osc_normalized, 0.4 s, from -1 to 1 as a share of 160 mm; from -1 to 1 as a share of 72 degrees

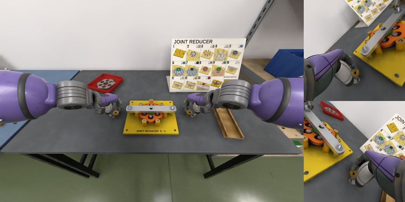R 493 -185 30, 0 -1 -100, 94 34 0, 21, tips 15 28 124, 24 65 125, 6 65 125, -10 43 56. L 491 177 29, 0 0 -100, -94 35 0, 22, tips 15 -27 124, 24 -65 125, 6 -64 125, -10 -42 56. Base. Head 0 45. Camera 182 0 418, 71 0 -71, 0 -100 0

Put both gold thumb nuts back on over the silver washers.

[-0.001, 0.005, 0.156, 0.000, 0.000, 0.000, 0.86, -0.003, 0.013, -0.006, 0.001, -0.007, 0.000, 0.000, 0.000, 0.000, 0.000, 0.000, 0.000, -0.007, 0.007, 0.157, 0.000, 0.000, 0.000, 0.85, 0.000, 0.000, 0.000, 0.000, 0.000, 0.000, 0.000, 0.000, 0.000, 0.000, 0.000, 0.000, 0.000, 0.000, 0.000, 0.000, 0.000]
